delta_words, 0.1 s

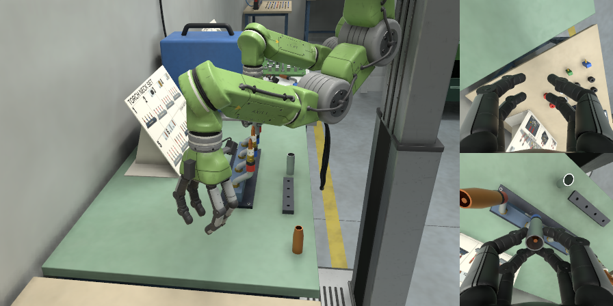R 54 475 1150, -4 100 -1, 46 0 -89, 19, tips 18 -19 146, 18 17 146, -18 3 146, -18 -7 146. L -59 452 617, -5 100 -6, 79 0 -61, 34, tips 18 25 147, 18 -25 146, -18 -25 146, -18 25 146. Base. Camera 652, -1 45 89, 100 3 0

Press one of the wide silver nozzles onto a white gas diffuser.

R down 2 tipaway 0 close 15t500517493i502476488m500475485r500525486 L right 0t500500500i500500500m500501500r500499500 B500500500
